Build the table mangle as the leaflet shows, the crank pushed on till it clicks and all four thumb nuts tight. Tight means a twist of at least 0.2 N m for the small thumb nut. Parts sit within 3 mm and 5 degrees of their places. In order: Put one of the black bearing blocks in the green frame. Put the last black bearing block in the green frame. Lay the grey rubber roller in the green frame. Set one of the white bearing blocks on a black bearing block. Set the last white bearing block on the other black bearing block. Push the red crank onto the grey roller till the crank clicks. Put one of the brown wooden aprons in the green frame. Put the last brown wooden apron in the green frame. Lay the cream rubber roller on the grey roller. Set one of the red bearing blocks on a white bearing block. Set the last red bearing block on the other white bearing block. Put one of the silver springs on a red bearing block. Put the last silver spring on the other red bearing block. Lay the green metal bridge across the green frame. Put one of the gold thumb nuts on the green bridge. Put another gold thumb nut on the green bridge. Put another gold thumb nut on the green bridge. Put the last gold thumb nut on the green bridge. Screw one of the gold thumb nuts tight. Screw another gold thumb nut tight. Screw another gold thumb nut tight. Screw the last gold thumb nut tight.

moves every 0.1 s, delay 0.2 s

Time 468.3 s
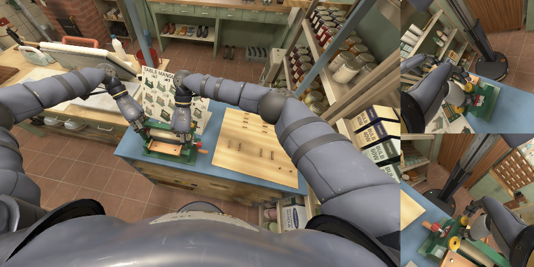C559 R483631329499600500508500400035t515522624i524572625m506572625r490540564l479540556e543570314 L427630342500600500424500565036t515479625i524429625m507428625r490460563l478461556e377559295

Rt499500500l500500502
L502500501500500500500r500500502
hold
Rl501500501
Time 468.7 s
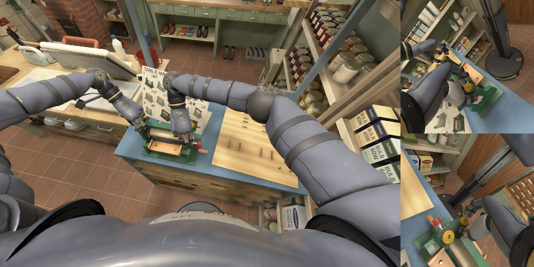C559 R483631329500600500522500402035t515522624i524572625m506572625r490540566l478539559e539569314 L427630342500600501416500554036t515479625i524429625m507428625r490460565l478461559e374559292

Rt500505500i500496500m500496500 Lt500493500i500505500m500505500
hold
Rt500505500m500496500 Lt500493500i500505500m500505500
Rt500504500i500496500m500496500 Lt500494500i500505500m500505500
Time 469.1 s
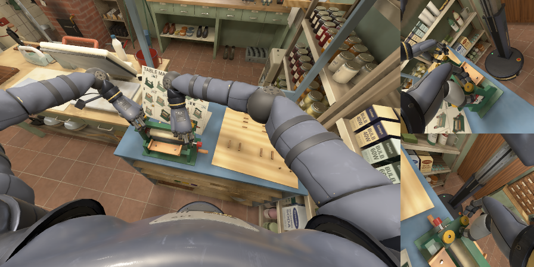C559 R483631329500600500521500402029t515525624i524569625m506569625r490540566l479539559e540569314 L427631342501600501416500554028t515474625i524432625m507431625r490460566l478461559e375559292

Rt500504500m500496500 Lt500495500i500505500m500500499
Rt500504500i500496500m500496500 Lt500494500i500505500m500499500
Rt500502500i500496500m500496500 Lt500498499i500501500m500502499
Rt500499500i500498500m500495500 Lt500492497i499504499m500506499r500499498l501500499
